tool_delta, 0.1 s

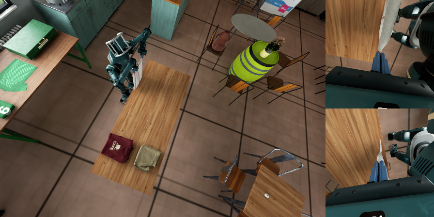R -144 1469 1013, 0 100 0, -94 0 34, 2. L -52 1469 1264, 0 100 0, -94 0 35, 2. Base. Camera 2724, 14 93 35, 99 -15 0

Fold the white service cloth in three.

R500501507499499501499 L500501506500500500499 B500500500
